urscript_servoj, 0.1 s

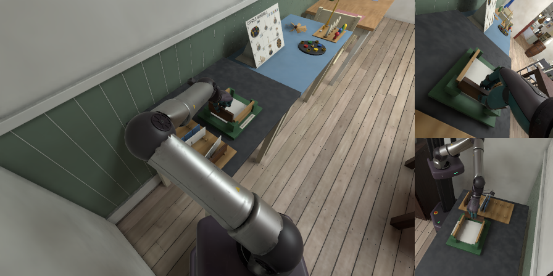R joints -55 62 -65 89 35 34 37, 639 68 103, 2 -2 -100, 74 -67 3, 7, tips 14 36 124, 23 57 126, 5 57 126, -10 43 56, -22 41 51. Torso joints 705. Camera 15 153 731, 58 -2 -81, -4 -100 0
servoj([-0.9661, 1.0794, -1.1340, 1.5522, 0.6195, 0.5974, 0.6402])
rq_move(237)
set_thumb([0.014, 0.036, 0.124])
set_index([0.023, 0.057, 0.126])
set_middle([0.005, 0.057, 0.126])
set_ring([-0.010, 0.043, 0.056])
set_little([-0.022, 0.041, 0.051])
set_torso([0.705])

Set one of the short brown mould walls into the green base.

servoj([-0.9515, 1.0668, -1.0902, 1.5885, 0.6503, 0.5308, 0.6158])
rq_move(255)
set_thumb([0.016, 0.053, 0.118])
set_index([0.022, 0.050, 0.123])
set_middle([0.006, 0.048, 0.122])
set_ring([-0.010, 0.042, 0.056])
